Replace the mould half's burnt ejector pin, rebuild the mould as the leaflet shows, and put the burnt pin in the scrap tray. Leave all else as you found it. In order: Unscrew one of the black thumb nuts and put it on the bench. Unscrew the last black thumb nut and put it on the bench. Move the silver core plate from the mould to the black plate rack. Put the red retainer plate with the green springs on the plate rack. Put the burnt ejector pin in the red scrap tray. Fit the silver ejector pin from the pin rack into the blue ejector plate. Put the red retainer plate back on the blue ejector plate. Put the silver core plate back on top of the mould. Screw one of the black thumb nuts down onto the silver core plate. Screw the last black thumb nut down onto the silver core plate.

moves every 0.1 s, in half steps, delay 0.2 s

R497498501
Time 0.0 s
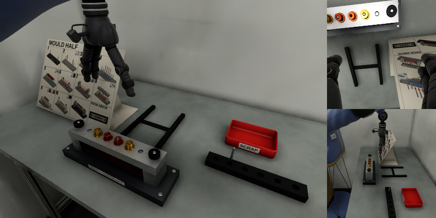C533 R458556378500600500421500561152t500408677i515590678m485590678e533461302

hold
B499499501
R498498503 B498498502
R500496504500502500500 B497496503
R501496507 B496495503
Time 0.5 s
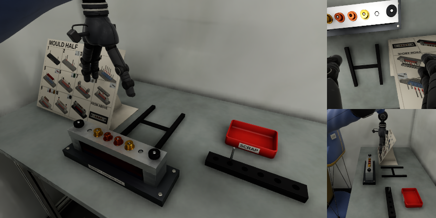C533 R458556378500600500421500561152t500408677i515590678m485590678e533461302

R502498508 B495495504
R501498510501502498500 B494494505
R500498512 B493492506
R502498513500504500500 B492491507
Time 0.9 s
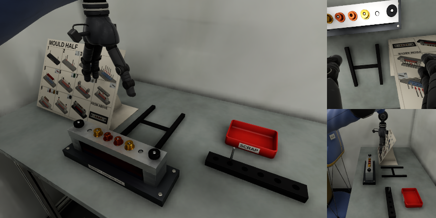C533 R458556378500600500421500561152t500408677i515590678m485590678e533462301

R506498513 B491491507
R505498515500504500500 B491490508
R504498516e495496504 B490489509
R505498519501504498500 B489489509
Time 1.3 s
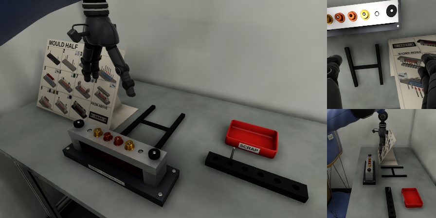C533 R458556378500600500421500561152t500408677i515590678m485590678e533462301

R506496518 B489489509
R506496518500504500500 B489488509
R507498519500504500500 B489487509
R507498519500504500500 B489487510
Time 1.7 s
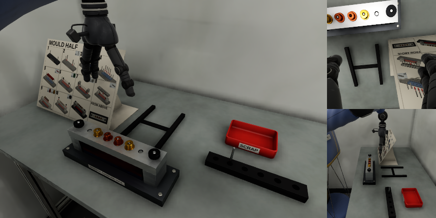C533 R458556378500600500421500561152t500408677i515590678m485590678e532461301

R505498518501504498500 B488487510
R504498519501504498500 B488488510
R504498519e497500505 B489488510
R505498521500504500500e498498503 B489488509
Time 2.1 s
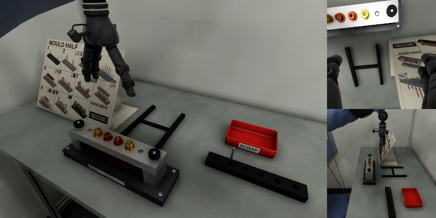C533 R458556378500600500421500561152t500408677i515590678m485590678e531462300

R506498519 B489488509
R507496515500504500500 B489488509
R506498516501504498500 B490489509
R504498515 B491490508
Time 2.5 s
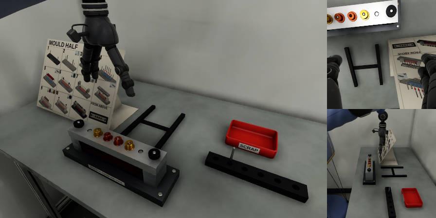C533 R458557378500600499421500561152t500408677i515590678m485590678e530461300

R502498514500502500500 B492491507
R503496512500502500500 B492492507
R503498512 B493492506
R501498508501502498500 B494493505
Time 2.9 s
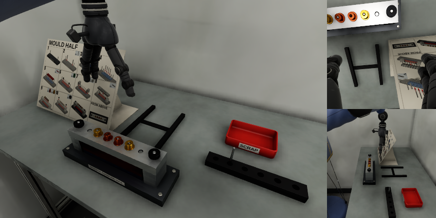C533 R458556378500600499421500561152t500408677i515590678m485590678e530461299

R502498507 B495494504
R500498507500502500500 B495495504
R498498506500502500500
B498498502
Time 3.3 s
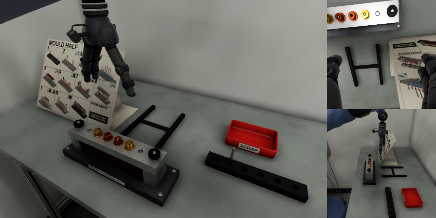C533 R458556378500600500420500561152t500408677i515590678m485590678e530462299

hold
hold
R498496499
hold
